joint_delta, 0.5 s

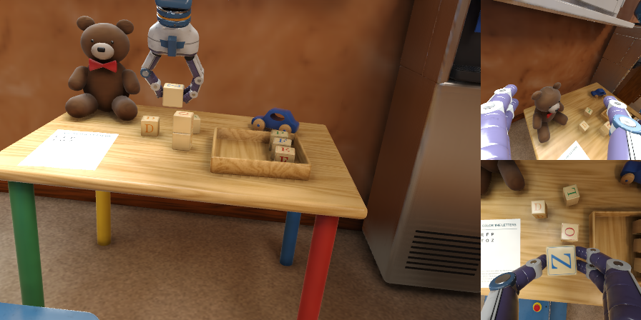R joints 87 -2 81 -6 15 91, 546 -201 139, 33 4 -94, 13 -99 0, 35, tips 0 -26 145, 12 27 146, -12 27 146. L joints 103 -3 95 -34 63 101, 662 85 371, 76 -53 -37, -54 -84 10, 126, tips 0 75 145, 12 -74 147, -12 -74 147. Torso joints 734. Camera -284 -358 333, 93 1 -37, 5 -99 10

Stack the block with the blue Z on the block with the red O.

R474513409542432502485t500512497i500491498m500491498 L500500500500500500500
